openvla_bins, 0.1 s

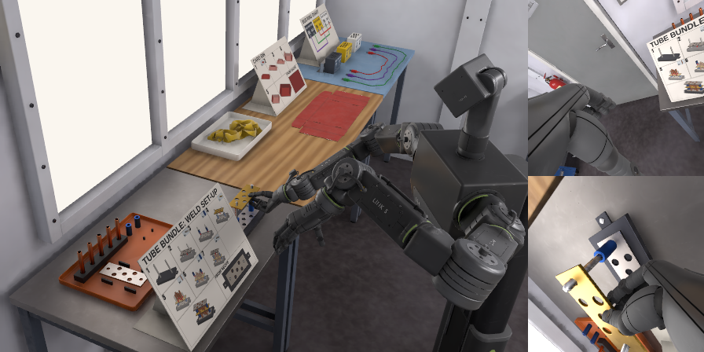R -46 75 1952, -98 -18 9, -9 80 60, 0, tips 14 33 104, 20 45 106, 4 43 105, -8 36 47, -18 35 43. L 78 148 1225, -4 85 53, 99 -3 12, 81, tips 13 10 103, 18 -89 104, 3 -90 105, -11 -90 102, -24 -88 86. Base. Camera 2071, 4 -85 -53

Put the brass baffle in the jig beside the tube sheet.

128 130 129 128 128 128 0 128 128 128 128 128 128 128 129 129 128 128 128 128 128 128 128 128 128 128 128 128 255 128 128 128 128 128 128 128 128 128 128 128 128 128 128 128 128 128 128
